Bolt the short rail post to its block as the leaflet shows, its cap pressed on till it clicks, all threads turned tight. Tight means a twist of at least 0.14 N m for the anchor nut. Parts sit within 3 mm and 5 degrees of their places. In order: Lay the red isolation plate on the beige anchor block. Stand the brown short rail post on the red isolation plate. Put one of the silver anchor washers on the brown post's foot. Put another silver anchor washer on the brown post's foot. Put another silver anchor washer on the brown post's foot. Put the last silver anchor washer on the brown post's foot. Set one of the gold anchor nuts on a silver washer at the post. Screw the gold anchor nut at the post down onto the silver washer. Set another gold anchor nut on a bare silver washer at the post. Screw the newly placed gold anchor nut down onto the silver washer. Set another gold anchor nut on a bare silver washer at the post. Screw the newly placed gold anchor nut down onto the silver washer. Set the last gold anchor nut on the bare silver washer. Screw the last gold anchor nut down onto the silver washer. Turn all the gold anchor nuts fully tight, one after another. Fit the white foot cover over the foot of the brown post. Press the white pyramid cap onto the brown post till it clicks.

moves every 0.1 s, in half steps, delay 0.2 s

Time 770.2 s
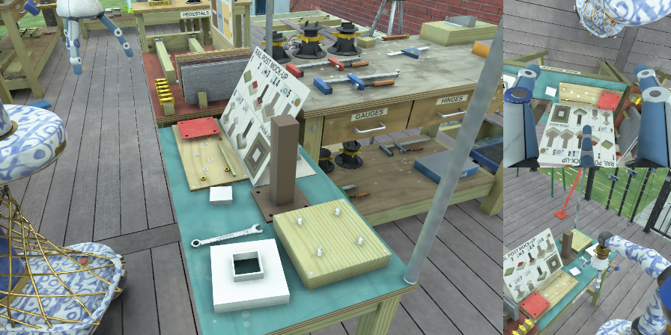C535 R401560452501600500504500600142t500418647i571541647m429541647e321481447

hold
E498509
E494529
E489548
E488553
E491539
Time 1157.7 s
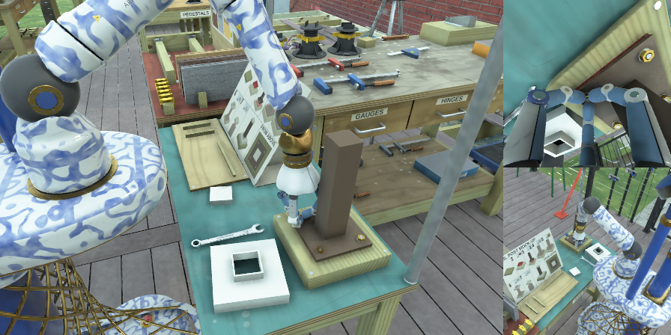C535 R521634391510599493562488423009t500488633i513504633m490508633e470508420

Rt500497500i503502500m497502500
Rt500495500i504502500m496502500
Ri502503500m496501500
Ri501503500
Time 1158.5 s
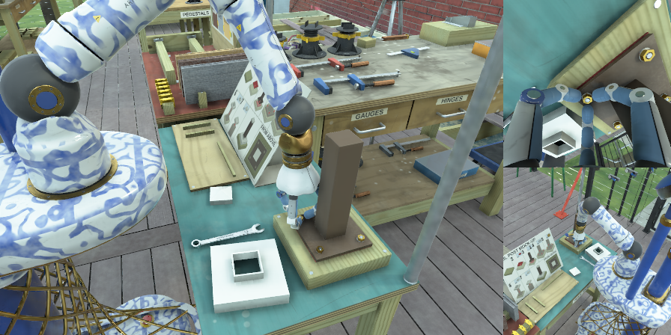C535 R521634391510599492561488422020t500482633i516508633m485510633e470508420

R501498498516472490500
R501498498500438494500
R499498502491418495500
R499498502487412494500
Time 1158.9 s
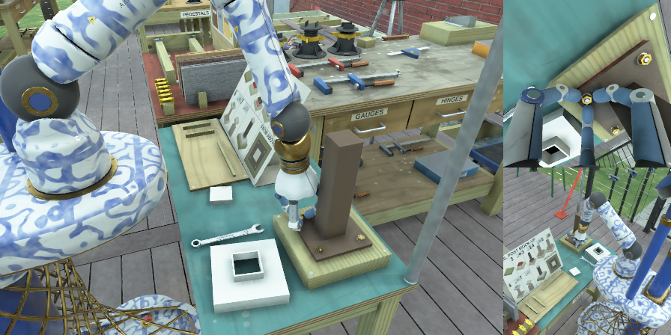C535 R521634391515599502576490436020t500482633i515509633m485510633e472503407

R501498498486412491500
R500498500487412489500
R499498502490436492500
hold
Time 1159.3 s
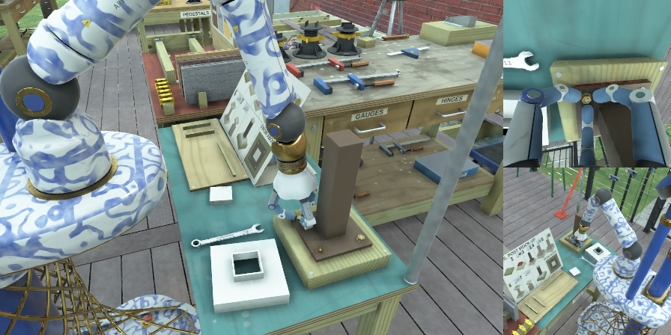C535 R521634391520598503598481496020t500482633i515509633m485510633e473500396

hold
hold
R501500498500500500500
hold
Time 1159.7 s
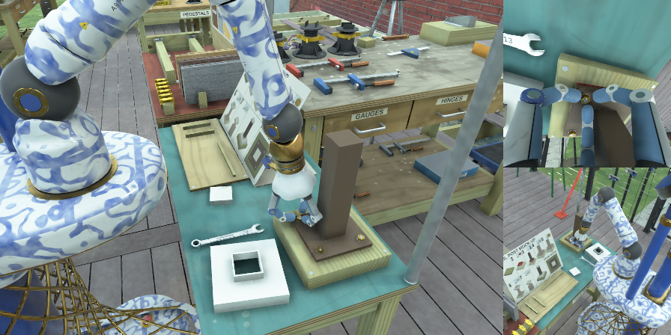C535 R521634392521598503597479508020t500482633i515509633m485510633e473499394

hold
Rt500497500i503501500m496501500
Rt500491500i508504500m492504500
Rt500486501i513507501m488507501
Rt500486505i515509507m485508507
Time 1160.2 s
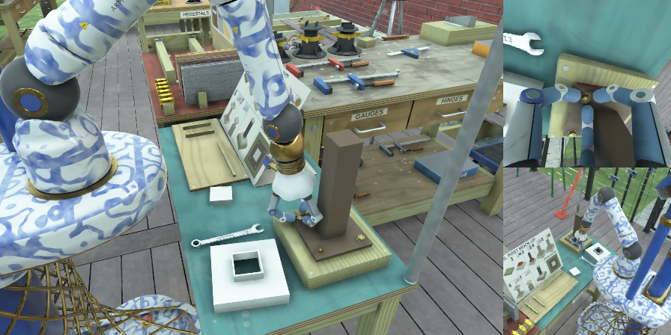C535 R521634391521598503597479508024t500480633i517510633m483510633e473499394

Rt500484513i513508512m486508512
Rt500483511i515509511m484509511
R498500499t500482507i516509507m483510507
Rt500481503i514508503m479512504
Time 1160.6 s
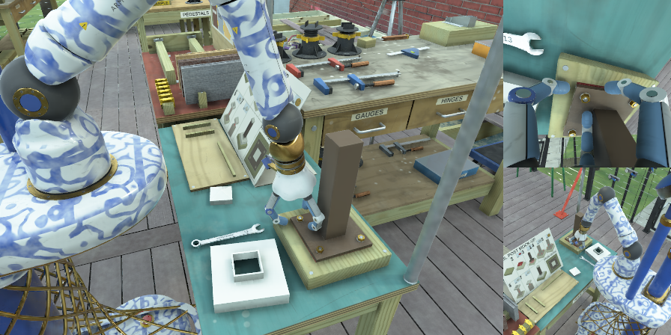C535 R522633391521598503597479508061t500461642i534520642m468518641e473499394

Rt500479500m480512501
Rt500477500m484511500
Rt500475499
Rt500476500m495508499
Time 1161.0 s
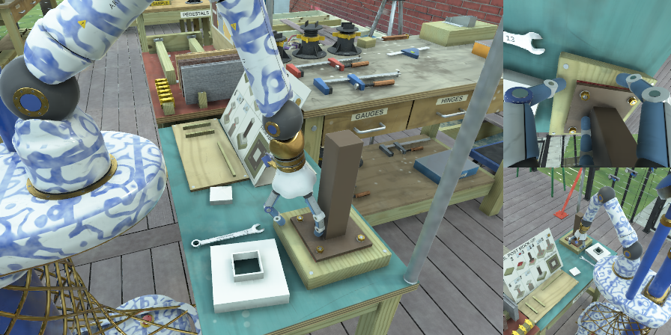C535 R521632391521598503598479508092t500455644i549529647m447527647e472499395

Rt500477499m498507498
Rt500500501m501505499
Rt500509502m503504499
Rt500510502m505504500
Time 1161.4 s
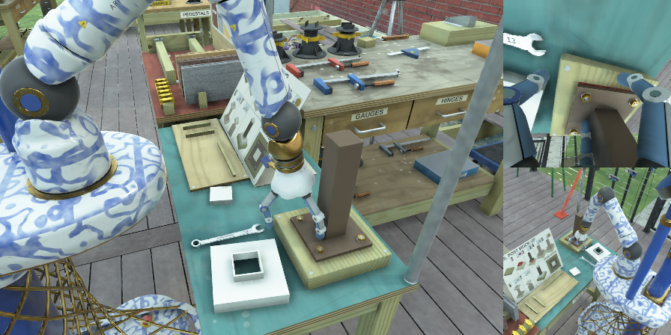C535 R521633391521598502597479508113t500431644i550529647m442531646e472499395

Rt500506501m506504500
Rm507503501
Rm508503501
Rm509502501
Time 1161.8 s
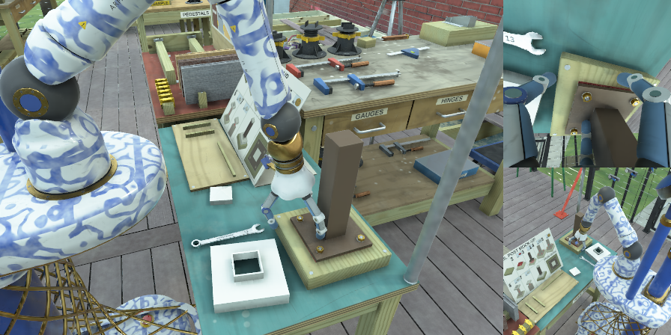C535 R521633391521598502597479507105t500441646i550529647m443531645e472499395

Rm510502501
Rm511502501
Rm512501501
Rm513501502
Rm514501502
hold
Rm515500501
Rm516500501
hold
Rm517499500
R502504507
R502498507m516499500
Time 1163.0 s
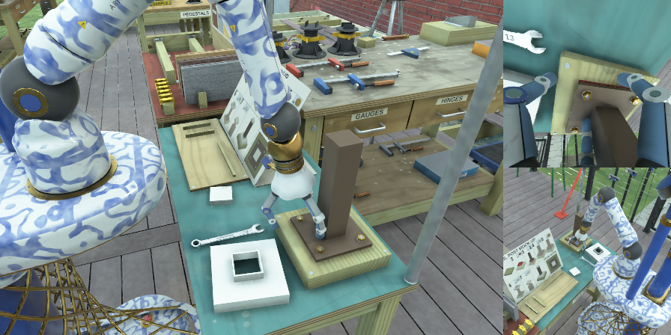C535 R521633391522598502597478507103t500442646i550529647m447530647e472499395

R500490506
R501480504
R492472499503504503500m503504500
R472472491505522504500m499505500
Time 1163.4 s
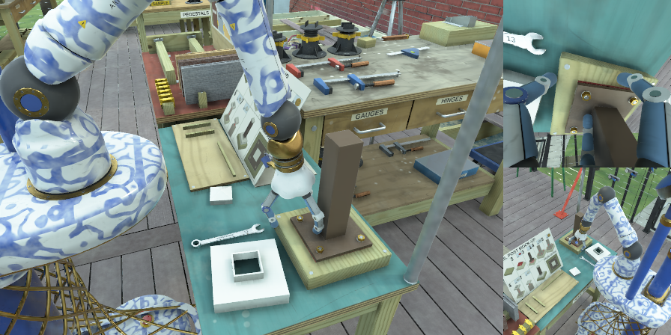C535 R521632391521598502597479507094t500442646i550529647m459526647e472498395

R454478480506544506500m493503500
R446484467507564511500m489500500
R446486459508578513500m490499500
R448486453508584513500e482492528
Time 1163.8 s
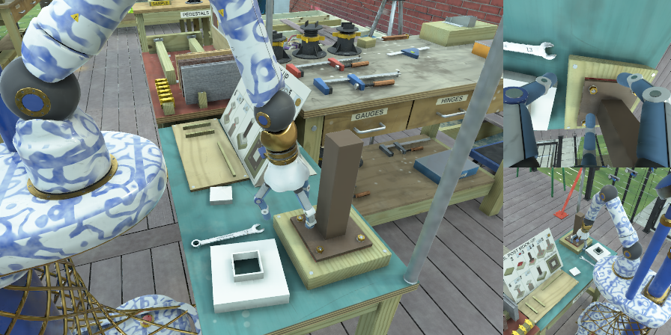C535 R515627389519598502598481491095t500442646i550529647m460530647e467493396

R451486450506584513500e486494529
R451486450504582512500e489498528
R451486452503582511500e492500525
R452486453501582511500
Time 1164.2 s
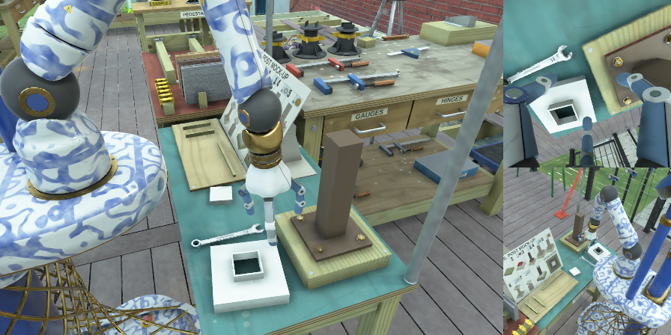C535 R504624380511599500577492437100t500442646i550529647m450529647e463491400

R458490456499574510500
R467500466497558508500
R476510477496540505500
R487518489497520503500
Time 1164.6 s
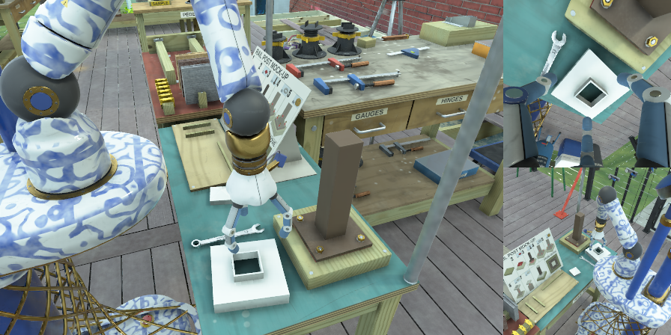C535 R494621370503600498529497404100t500442646i550529647m450529647e462491404

R495520496
R500512500500500500500
hold
R500500500
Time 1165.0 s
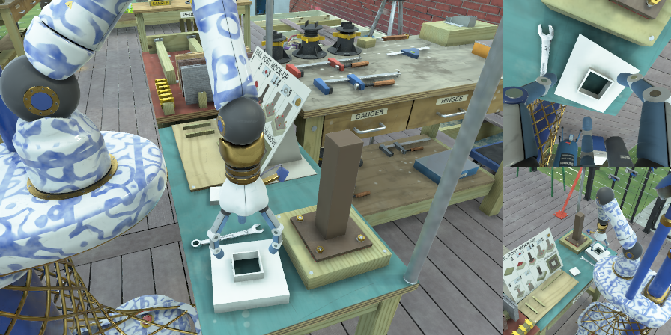C535 R490624367500600497511497401100t500442646i550529647m450529647e464493405

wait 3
Rt500498501i502501500m498501500
Rt500491502i508504501m492504501
Rt500484502i515508501m485508501
Rt500481500i517510500m482510500
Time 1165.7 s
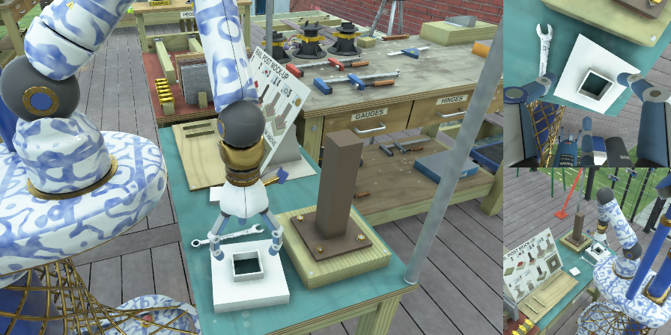C535 R491625367500600497511497401101t500441647i550529647m450529647e465493405

Rt500488499i513507499m487508499
Rt500492498
Rt500497499i502501499
hold
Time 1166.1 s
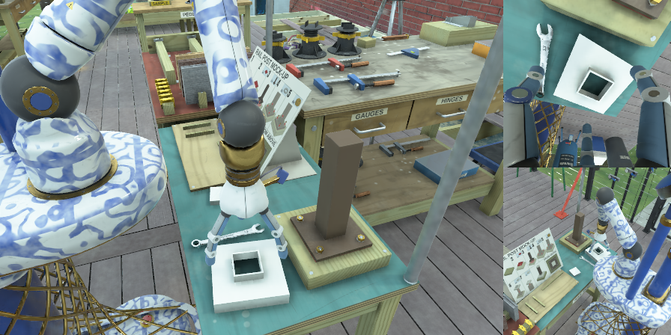C535 R491625367500600497511497401142t500421648i569540648m431540647e465493405

Rt500497498i501501498m500500499
Rt500484491i498499500m502499500
Rt500483490i497498500m503498500
Rt500484489i495497501m504497501
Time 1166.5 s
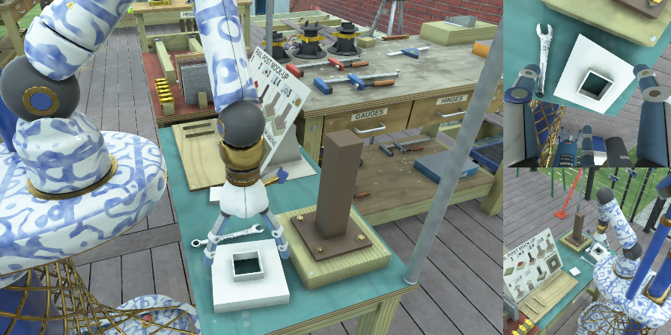C535 R491625367500600497511497401142t500416646i571541646m429541647e465493405

Rt500485488i495497501m504497501
Ri495497501m505497501
Rt500493494i495497501
Rt500497497i495498500m504498500
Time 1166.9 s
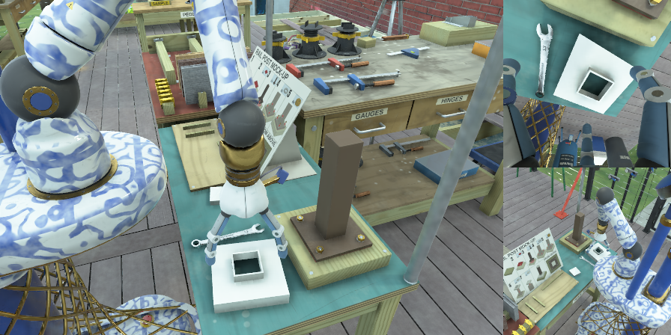C535 R491625367500600497511497401142t500396633i566538647m433538647e465493405

Ri496498500m504498500
Ri496498500m504498500
Ri496497500m504498500
Ri496497500m504498500
Ri496498500m504498500
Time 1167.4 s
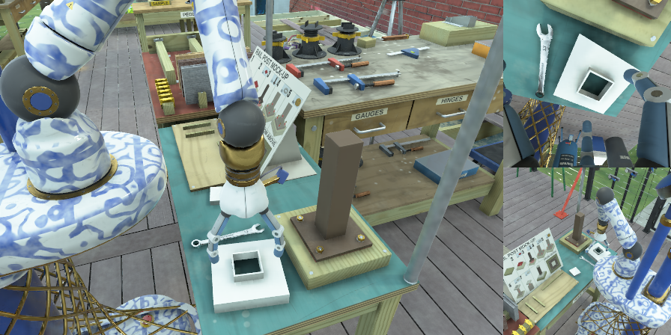C535 R491625367500600497511497401142t500389626i557532648m442533648e465493405

Ri496498500m504498500
R500512500i496498499m504498499
R502526501500498500500i496498499m504498499
R502538501500496500500m503498499
R501544503500496500500m502498500
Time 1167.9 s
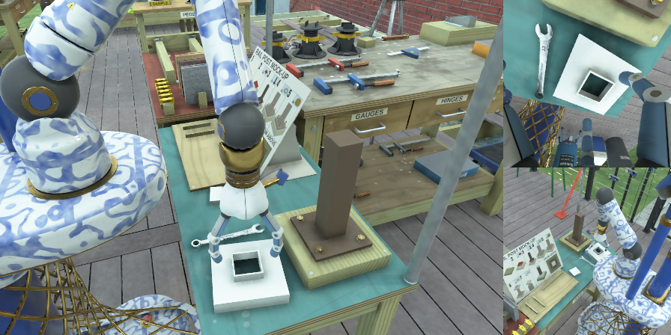C535 R491628367500600497512497401138t500389626i551530647m448531647e467495404

R499538502500496500500m501499500
R500526500
R500514500
hold
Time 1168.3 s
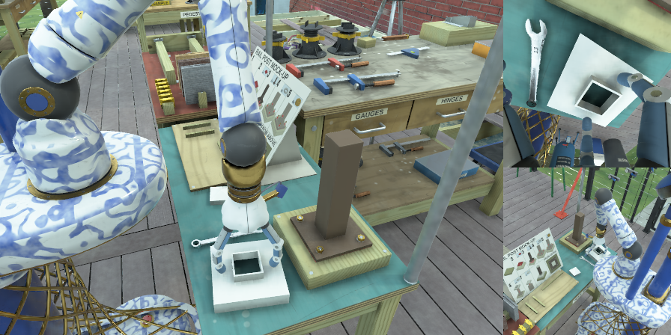C535 R491635367500600496514496401136t500389626i550529647m449529647e471499401

hold
hold
Ri488493500m512493500
Ri489493500
Ri490494500m511494500
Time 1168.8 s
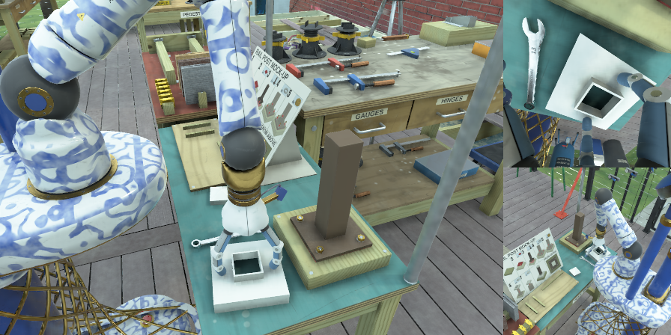C535 R491636367500600497514497401135t500389626i550529647m450529647e472500400

Ri491495501m509495501
Ri492495501m508495501
Ri492495500m509495500
Ri490495499m510495499
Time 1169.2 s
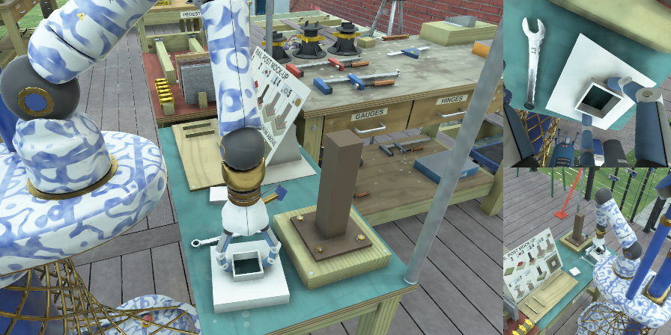C535 R491636367500600497514497401115t500389626i537521647m463521648e472500400

Ri490496499m511496498
Ri490498499
hold
hold
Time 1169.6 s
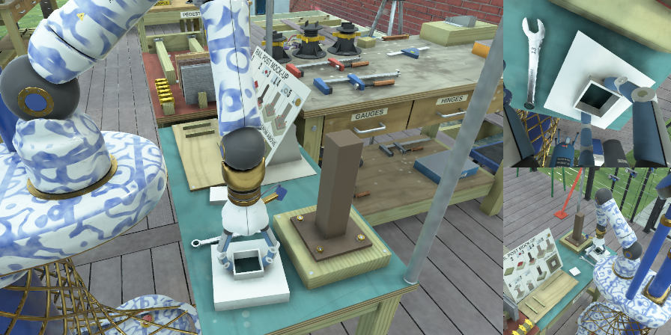C535 R491636367500600497514497401110t500389626i535517648m465517648e472500400

R500490500
R502474501
R506448502501498498500
R509422505501496498500
R515404507500496500500
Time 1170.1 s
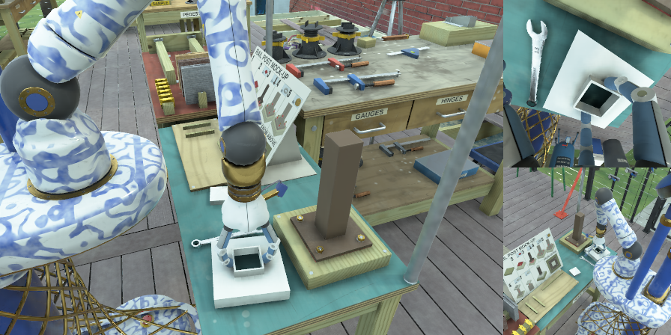C535 R491632368500600497515497401110t500389626i535518648m466517648e471498401

R518396510500496500500e429456542
R522392511500496500500
R523392512500496500500
R525394513500496500500
